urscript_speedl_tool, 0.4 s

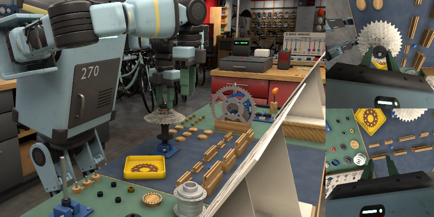R 70 180 878, 0 100 0, 46 0 89, 35. L 6 271 1071, 0 100 -1, 72 0 -70, 38. Camera 451, 0 26 97, 100 0 0

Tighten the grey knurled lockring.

speedl(in_tool([0.000, 0.000, 0.000, 0.00, 0.00, 0.00]), a=5) # right
rq_move(151) # right
speedl(in_tool([0.000, 0.001, 0.000, -0.01, 0.01, 2.01]), a=5) # left
rq_move(190) # left
